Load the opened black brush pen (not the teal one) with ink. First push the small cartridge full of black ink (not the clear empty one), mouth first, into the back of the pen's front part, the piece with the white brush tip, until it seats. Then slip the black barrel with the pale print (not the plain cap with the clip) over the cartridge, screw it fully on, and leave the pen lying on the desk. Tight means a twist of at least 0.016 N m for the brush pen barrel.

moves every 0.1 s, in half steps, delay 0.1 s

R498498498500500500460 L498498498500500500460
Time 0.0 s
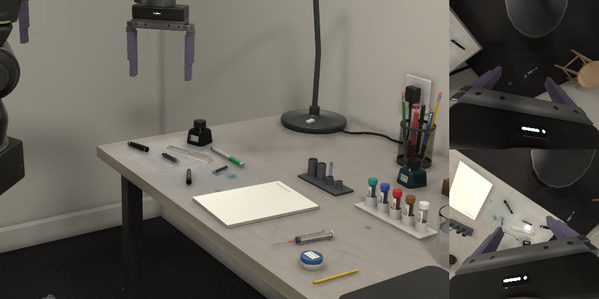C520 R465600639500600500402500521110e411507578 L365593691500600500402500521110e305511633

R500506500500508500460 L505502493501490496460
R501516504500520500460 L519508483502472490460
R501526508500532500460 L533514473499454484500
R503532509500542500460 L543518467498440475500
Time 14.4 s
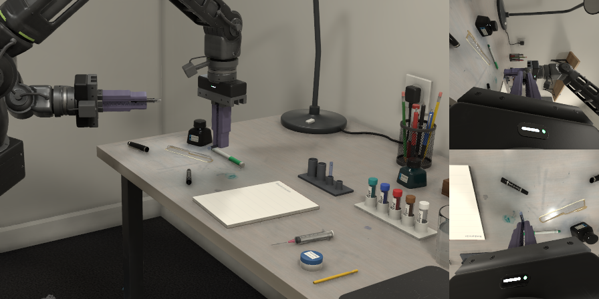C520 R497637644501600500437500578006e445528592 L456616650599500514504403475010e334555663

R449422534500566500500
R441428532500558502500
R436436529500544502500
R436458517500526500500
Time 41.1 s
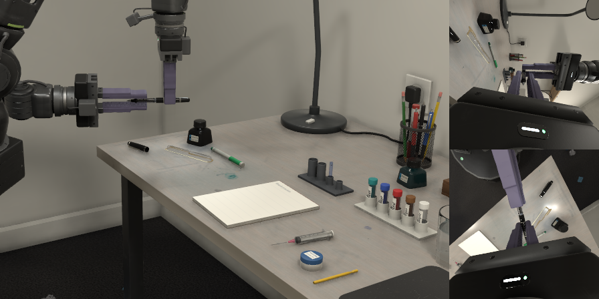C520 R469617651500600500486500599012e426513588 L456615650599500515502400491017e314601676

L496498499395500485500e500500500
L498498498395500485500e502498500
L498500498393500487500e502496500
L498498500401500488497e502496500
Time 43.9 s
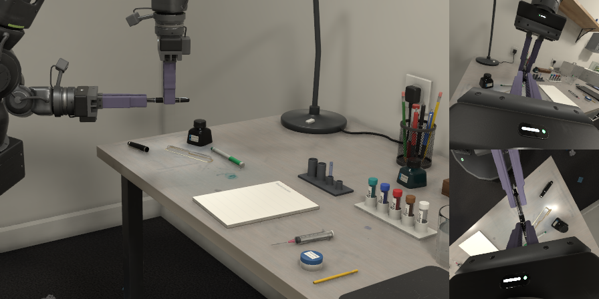C520 R469617651500600500486500599012e426513588 L456616650599500514514514402011e342546651

L496500499605500513500
L496498499605500515500
L498498500605498515500e521484451
L496498497605500513500e510496477
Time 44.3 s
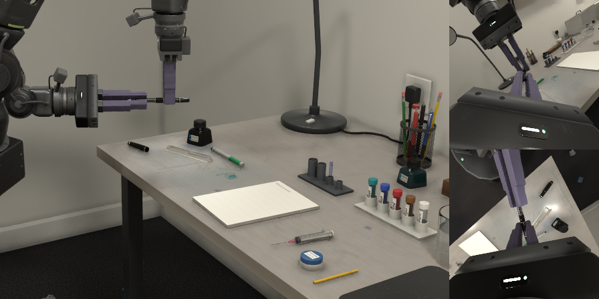C520 R469617651500600499486500599012e426513588 L456615650599501514509576436011e347542641

L496500499605500513500e503500492
L496498499605500513500e503500496
L496498499605500513500e500500502
L496498497605500513500e499502506
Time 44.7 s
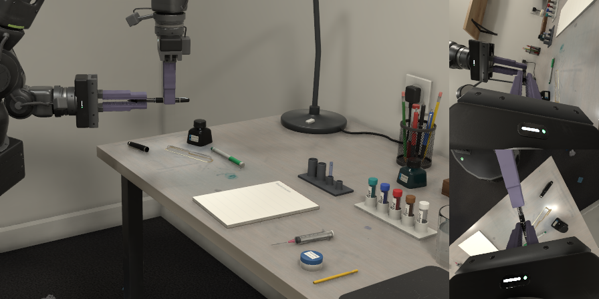C520 R469617651500600500486500599012e426513588 L456615650599500514498599512011e349541638

L496500499605498513500e503500496
L496500499605498513500e507498483
L496500497599500514507e504498487
L496498497563500509500
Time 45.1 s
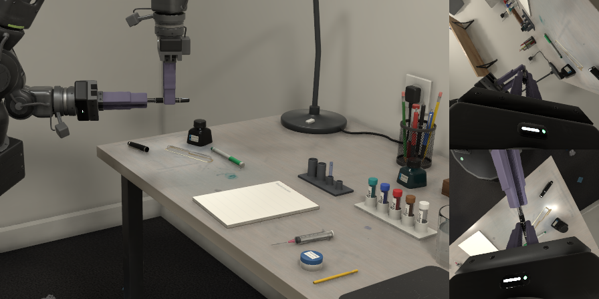C520 R469617651500600500486500599012e426513588 L457615650599500514488551585011e350541636

L496498499524498502500e502500500
L496500499506498499500
hold
hold
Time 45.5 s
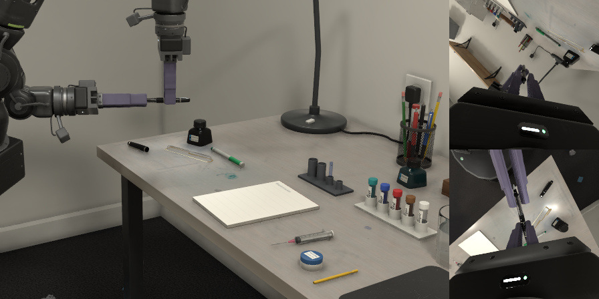C520 R469617651500600500486500599012e426513588 L456616650599500515487541590018e350541636

hold
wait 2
L498498498454500494500
L498498498408500490500
L496498499395500487500
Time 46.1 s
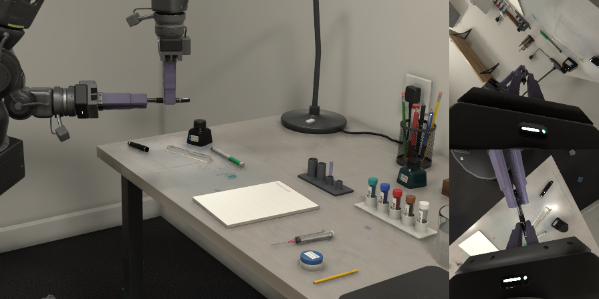C520 R469617651500600500486500599012e426513588 L456616650599500515488562577018e349541638

L496498499395502485500
L498498498395502485500
L498496498395500485500
L498496500395500485500
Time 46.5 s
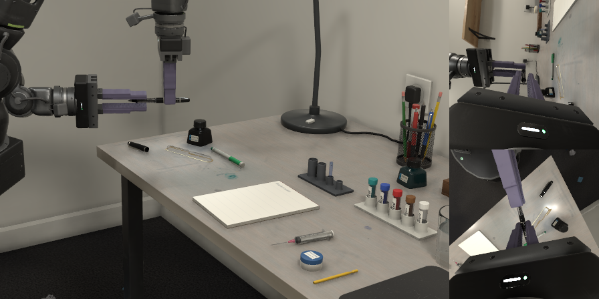C520 R469617651500600500486500599012e426513588 L456616650599501515498600506018e342546652

L498498500395500485500e461550560
L498498500395500485500
L496498497395502485500
L496498497395502485500
